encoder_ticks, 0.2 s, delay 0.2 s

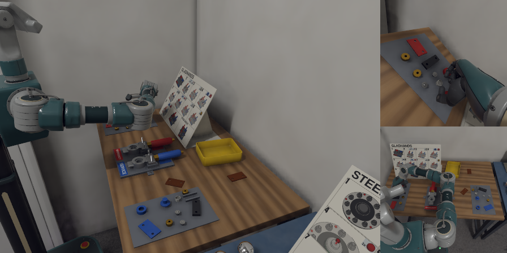R joints 79 16 -86 77 102 -59 -41, 538 133 912, 1 -1 -100, -10 99 -1, 15, tips 17 25 107, 17 68 108, 6 43 75, -10 40 66, -21 39 60. Torso joints 680. Base. Camera 51 -1087 1530, 49 74 -46, 83 -56 -1
2950,2226,1070,2924,3214,1373,1577,15,17,25,107,17,68,108,6,43,75,-10,40,66,-21,39,60,680,0,0,2048

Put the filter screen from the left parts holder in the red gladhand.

2927,2215,1066,2903,3203,1386,1561,16,17,26,107,17,68,108,6,44,75,-10,40,66,-21,39,60,680,0,0,2048
